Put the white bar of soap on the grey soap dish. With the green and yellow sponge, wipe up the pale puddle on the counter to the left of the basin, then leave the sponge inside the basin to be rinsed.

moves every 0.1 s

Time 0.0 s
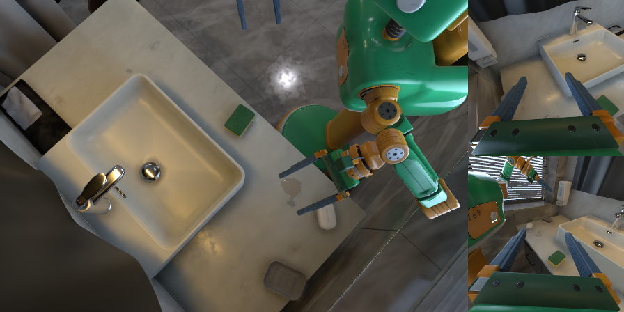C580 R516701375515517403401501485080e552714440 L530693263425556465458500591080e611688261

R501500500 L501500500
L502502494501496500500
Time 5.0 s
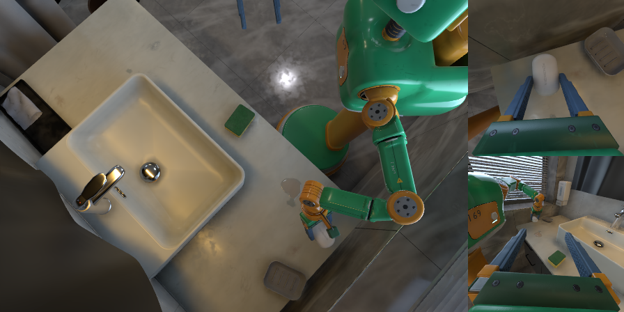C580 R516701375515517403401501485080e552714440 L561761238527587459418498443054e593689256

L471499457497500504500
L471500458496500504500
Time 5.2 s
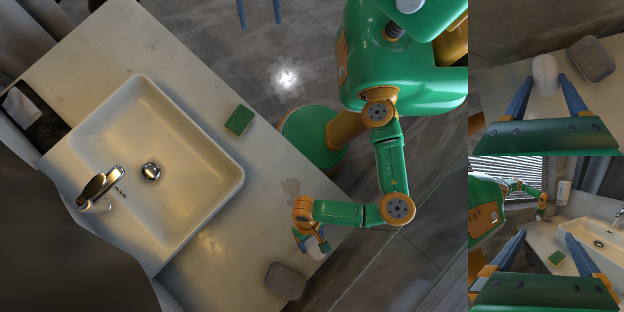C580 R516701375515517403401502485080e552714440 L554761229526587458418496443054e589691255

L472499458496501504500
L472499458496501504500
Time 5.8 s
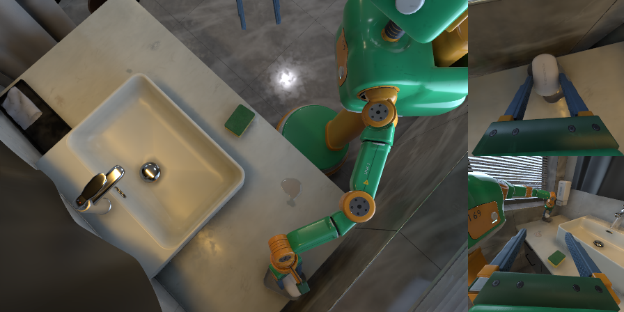C580 R516701374515517403401502485080e552714440 L538761205521587455419490442054e571700258

L492499487497500502500
L497498495
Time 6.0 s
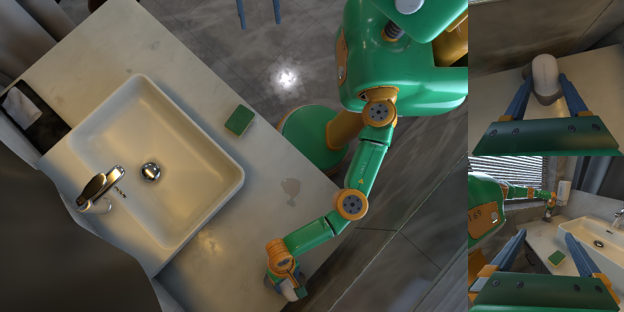C580 R516701375515517403401502485080e552714440 L537761203520586454419488442054e567701259

hold
L501499501
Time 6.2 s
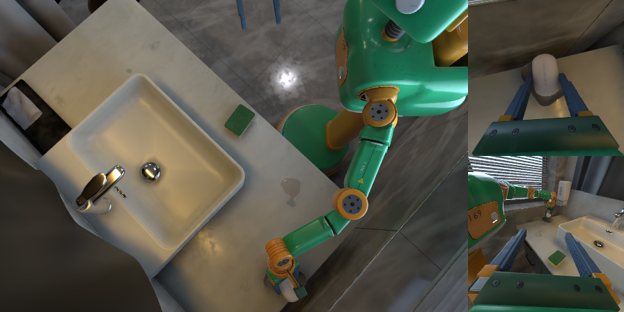C580 R516701375515517403401501485080e552714440 L537761203520586453419488443054e567701259

hold
L501501501
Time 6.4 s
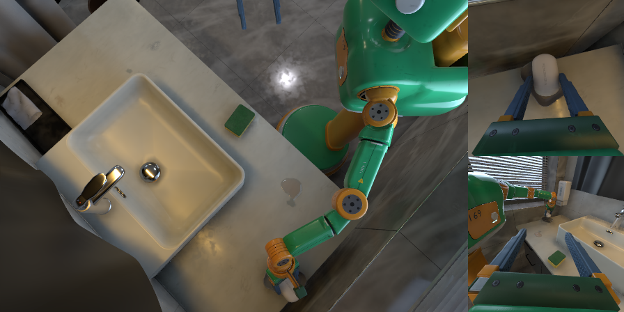C580 R516701375515517403401501485080e552714440 L537761203520586453419488443054e567701259

L499505503500499500500
L498511504500498500500
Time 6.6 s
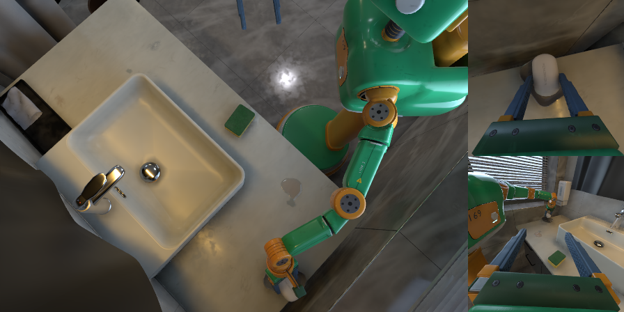C580 R516701375515517403401501485080e552714440 L536763203521586454420488442054e566701259

L498514504500497500500
L499514504
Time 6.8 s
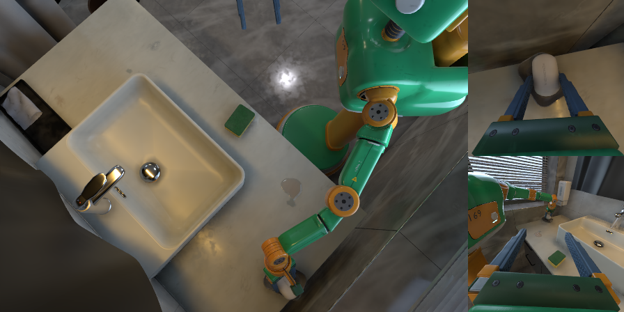C580 R516701375515517403401502485080e552714440 L536767204522586454421488440054e563703261

L500511503
L501508502
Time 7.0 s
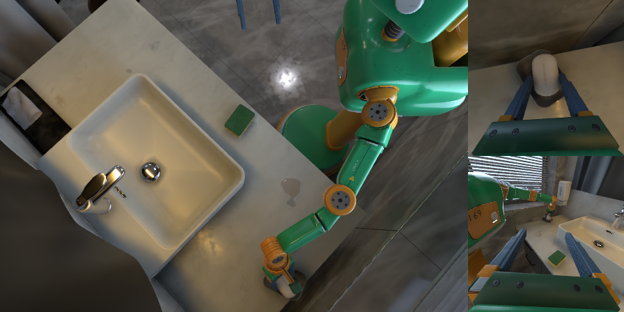C580 R516701375515517403401502485080e552714440 L535769204522586454421488440054e562704262

L501504501
L501500501
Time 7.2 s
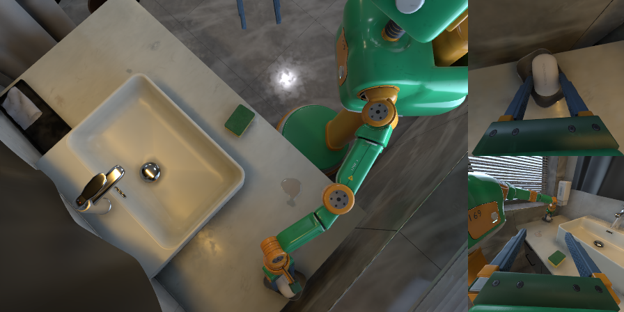C580 R516701375515517403401501485080e552714440 L535770204522586454421488440054e562705262

hold
hold
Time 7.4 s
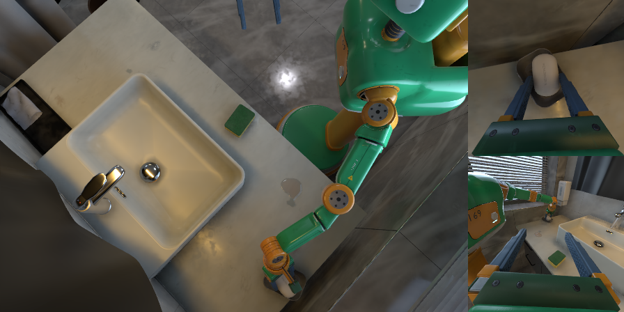C580 R516701375515517403401502485080e552714440 L535770204522586454421488440054e562705262

L501499501499499500515
L501499501499500500506
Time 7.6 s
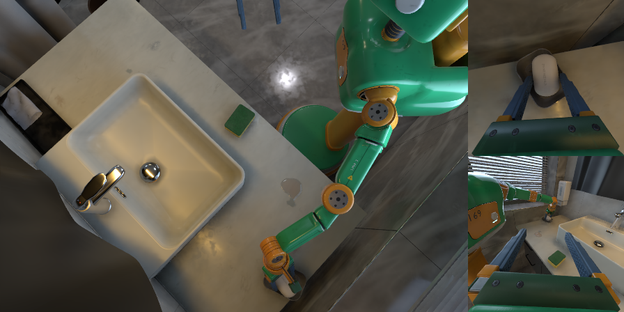C580 R516701375515517403401502485080e552714440 L535770204522586454421488439067e561705262

L501500501500500500500
hold
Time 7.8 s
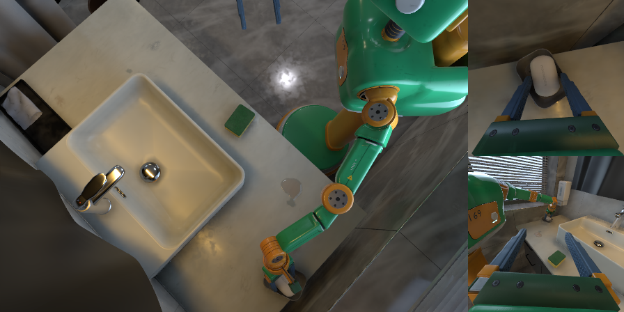C580 R516701375515517403401501485080e552714440 L535770204522586454421488439060e561705263

L501499502
hold
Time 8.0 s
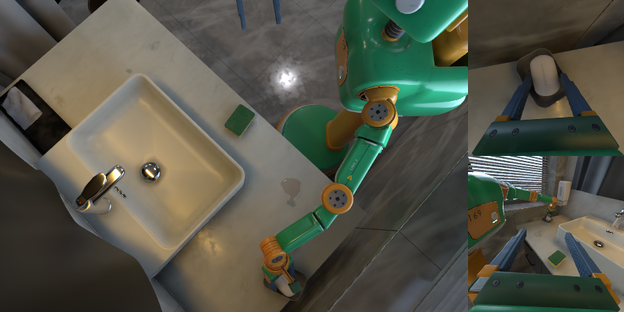C580 R516701375515517403401502485080e552714440 L535770204522586454421488439060e561705263

L501498501
L501493502
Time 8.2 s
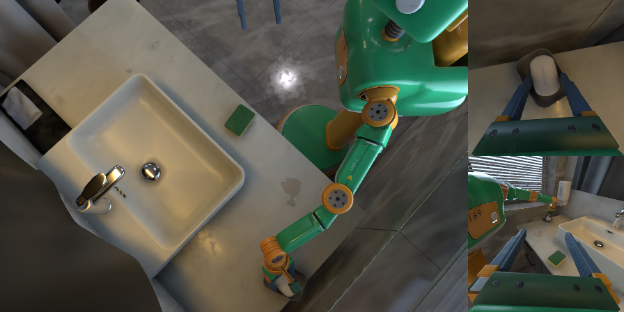C580 R516701375515517403401502485080e552714440 L535770204522586454421488439060e561705263

L500486504
L498478507
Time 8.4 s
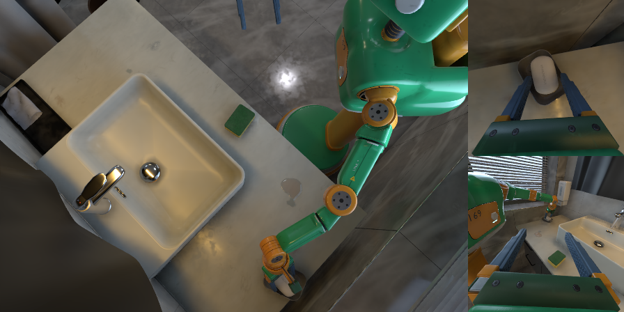C580 R516701375515517403401502485080e552714440 L535766205522586454421488439060e563704261

L497473509
L496474510
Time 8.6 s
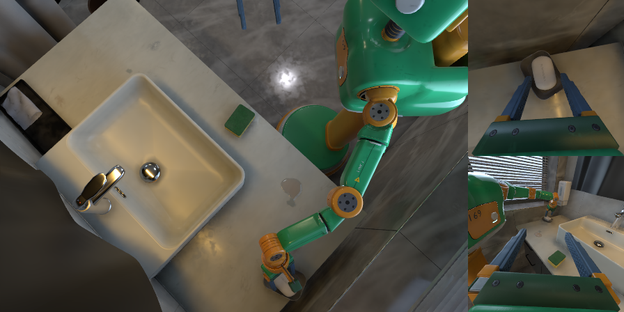C580 R516701375515517403401501485080e552714440 L534760206522586454421487440060e564701260

L496478511
L497484508
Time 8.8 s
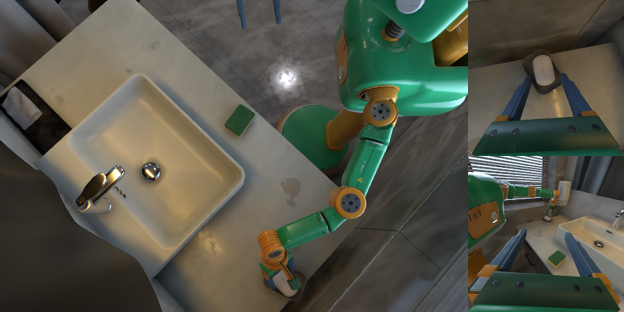C580 R516701375515517403401502485080e552714440 L532755208522586454421487440060e565700260

L499491505501500500500
L500496503
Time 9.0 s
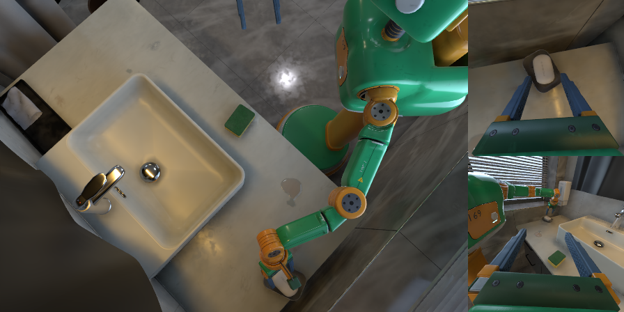C580 R516701375515517403401502485080e552714440 L532754209522586454421488439060e565699260

L501498502500500500500
hold
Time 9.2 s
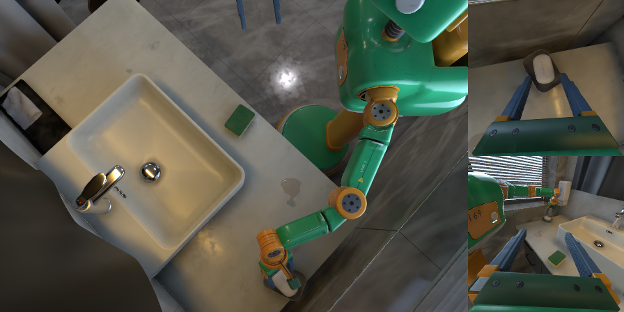C580 R516701375515517403401502485080e552714440 L532754209522586454421488439060e565699260

hold
hold
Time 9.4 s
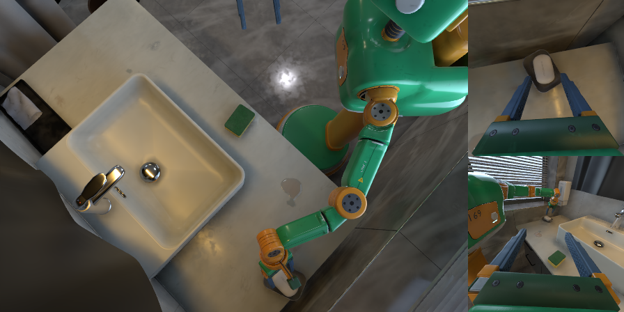C580 R516701375515517403401501485080e552714440 L532754209522586454421488439060e565699260

hold
L501499502
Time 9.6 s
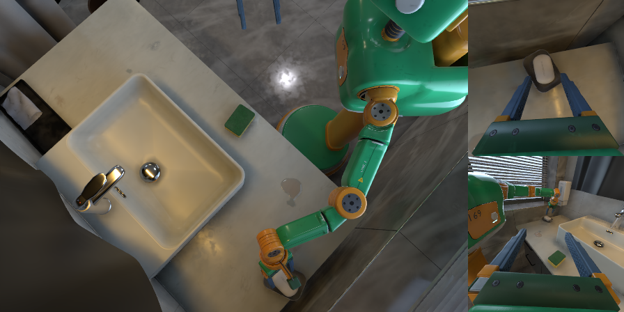C580 R516701375515517403401502485080e552714440 L532754209522586454421488439060e565699260

L502499502
L502499502
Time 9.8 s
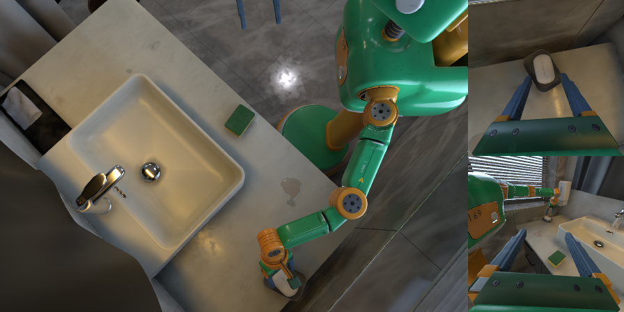C580 R516701375515517403401502485080e552714440 L532754209522586454421488439060e566699259

hold
hold
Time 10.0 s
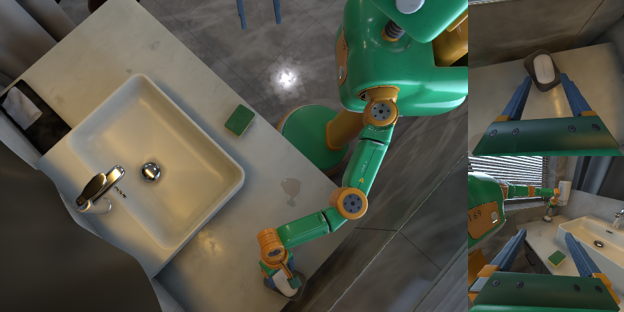C580 R516701375515517403401501485080e552714440 L532754209522586454421488439060e566699259

L500498512500503500520
L500497524500507499500
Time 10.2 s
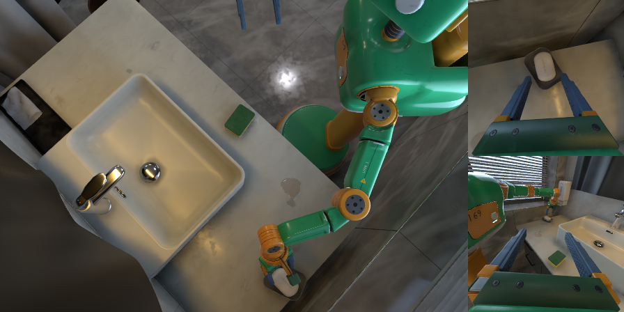C580 R516701374515517403401502485080e552714440 L531753213520586453419488442072e567699259

L501496536500510498500
L501496546501512498500
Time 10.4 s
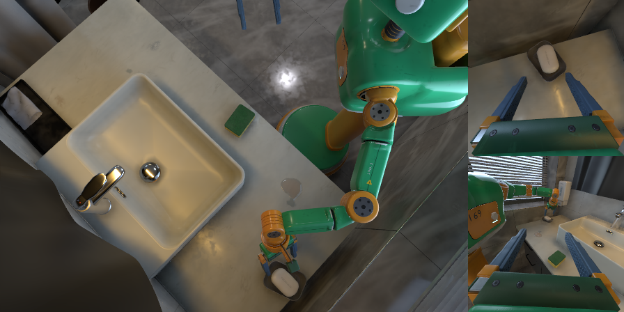C580 R516701375515517403401502485080e552714440 L531752221517586451415488449080e572698257

L501496551501514498500
L501496553502514497500
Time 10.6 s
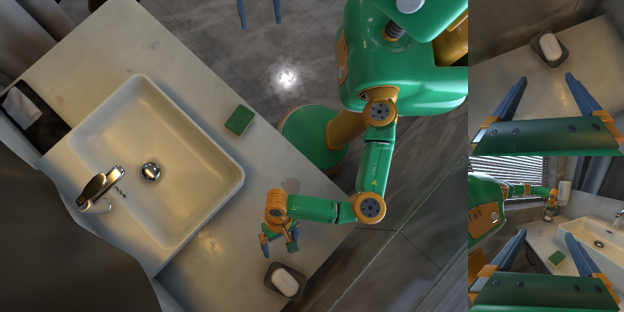C580 R516701375515517403401501485080e552714440 L531751232512585449409489459080e575697256

L500496553502514497500
L499496553502514498500e492499501
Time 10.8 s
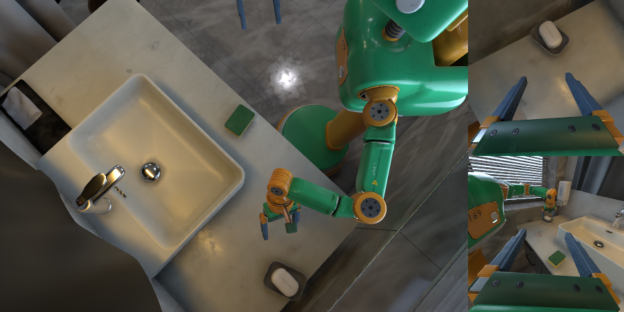C580 R516701375515517403401502485080e552714440 L531750244508585449405490469080e575697256

L499497553502514497500
L499497553502515497500
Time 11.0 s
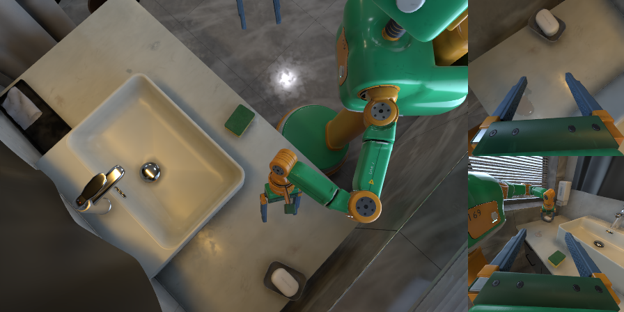C580 R516701375515517403401501485080e552714440 L530750255503586448402492480080e573697257

L498498554502515497500e473503509
L496499553502514498500e468496512
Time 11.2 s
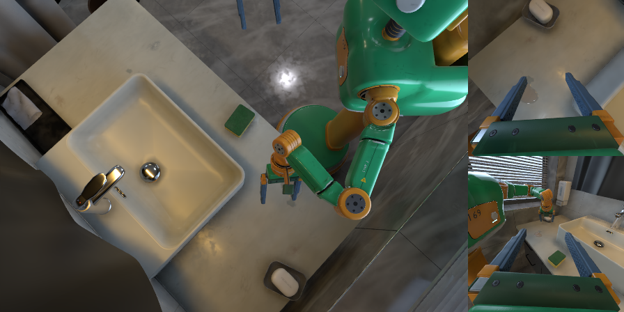C580 R516701375515517403401502485080e552714440 L529749267498586449401493491080e567698259

L493500552501514498500e462493518
L491501552501515497500e459493524
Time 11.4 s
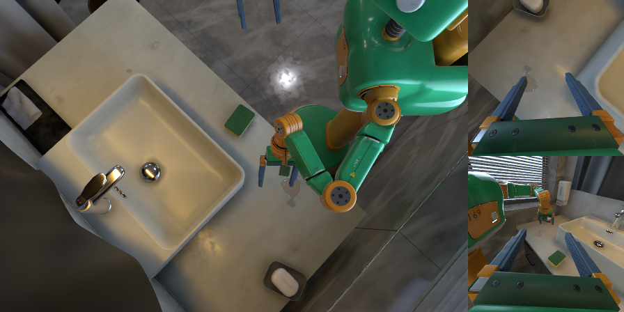C580 R516701375515517403401501485080e552714440 L528749278494586449400494502080e559696262

L489503552502515497500e460490528
Re498500499 L486505552502515498500e463487533
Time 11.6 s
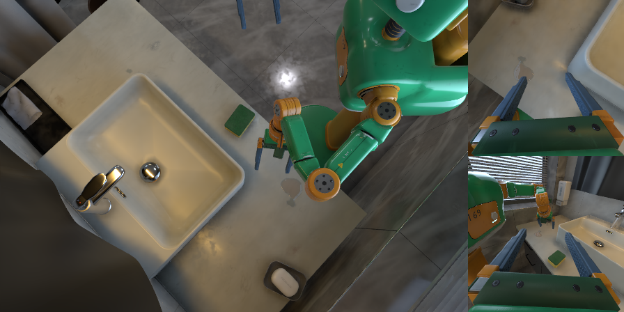C580 R516701375515517403401502485080e552714440 L525750289490586450401496513080e550694269

L484506551502515498500e466485538
L482507551502515498500e470483542
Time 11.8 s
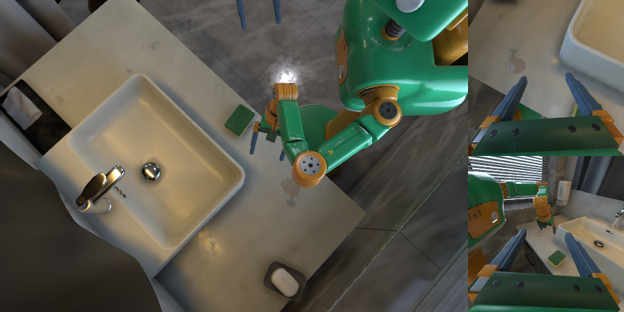C580 R516701375515517403401502485080e552714440 L521751300486586451403498524080e542691277

L480508549503515499500e477484542
L478509549503515499500e482491540
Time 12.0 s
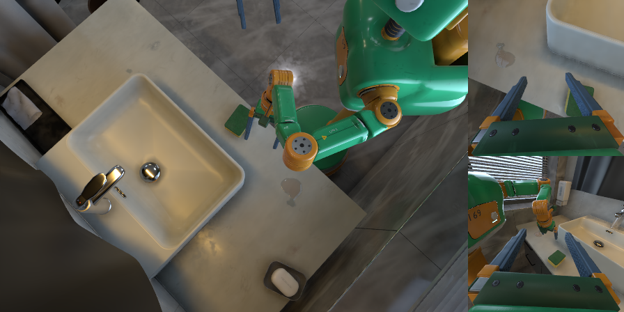C580 R516701375515517403401502485080e552714440 L517753311482587454406499535080e537688287

L477510549502516499500
L477510547502516500500
